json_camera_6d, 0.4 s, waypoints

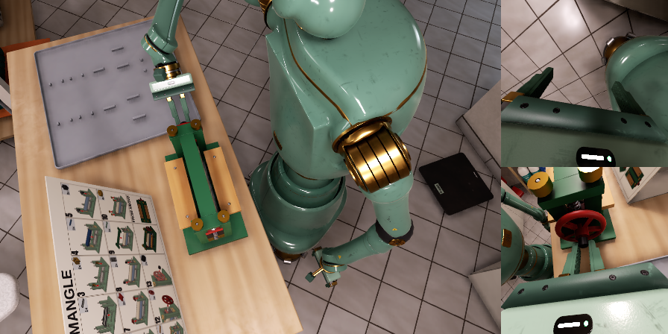R -187 -127 945, 23 92 31, -95 28 -13, 17. L 271 389 1300, -1 42 91, -35 -85 39, 110. Base. Camera 1765, 1 -42 -91
{"right": {"position": [-0.187, -0.127, 0.945], "rotation": [0.205, 0.263, -0.943, -0.951, 0.280, -0.128], "gripper": 0.017}, "left": {"position": [0.271, 0.389, 1.300], "rotation": [-0.936, 0.313, -0.160, -0.351, -0.850, 0.393], "gripper": 0.110}, "base": [0.000, 0.000, 0.000]}

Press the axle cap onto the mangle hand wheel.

{"right": {"position": [-0.184, -0.119, 0.942], "rotation": [0.205, 0.264, -0.943, -0.951, 0.281, -0.128], "gripper": 0.000}, "left": {"position": [0.270, 0.388, 1.300], "rotation": [-0.936, 0.313, -0.160, -0.351, -0.850, 0.393], "gripper": 0.110}, "base": [0.000, 0.000, -0.001]}
